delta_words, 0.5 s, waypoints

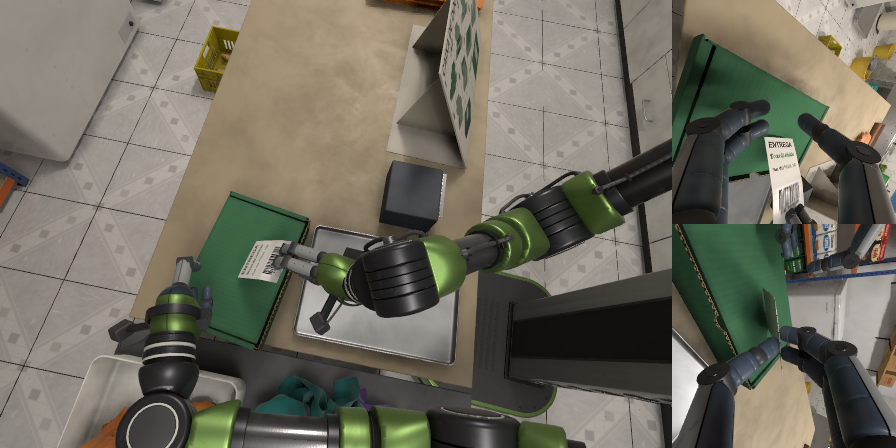R -53 563 138, -80 50 34, -45 -87 22, 0, tips 0 -12 143, 12 3 145, -12 2 145. L -196 586 108, -10 79 61, -7 -62 78, 28, tips 0 23 146, 12 -22 147, -12 -22 147. Base. Camera 727, 5 94 34, 100 -5 0

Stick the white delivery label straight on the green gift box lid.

R left 55 down 1 away 3 tipaway 3 tipright 1t500504499i500497499m500496498 L right 0 open 1t500500500i500500500m500500500 B500500500
